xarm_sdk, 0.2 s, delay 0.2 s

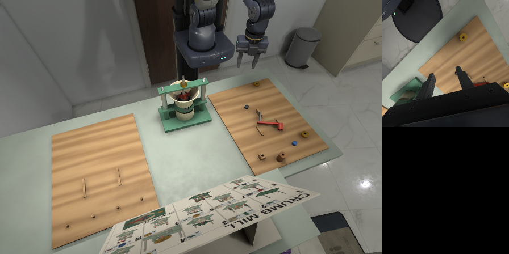R 457 26 1015, 0 0 -100, 43 90 0, 50. Base. Camera 1036 -458 1582, -53 22 -82, 37 93 0
arm.set_servo_cartesian([456.6, 25.8, 1015.0, -179.8, 0.0, 154.3])
arm.set_gripper_position(390)
base.move(0.0, 0.0, 0.0)

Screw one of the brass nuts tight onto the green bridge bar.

arm.set_servo_cartesian([449.3, 91.5, 950.0, -179.9, 0.2, 169.4])
arm.set_gripper_position(372)
base.move(0.1, 0.1, 0.0)
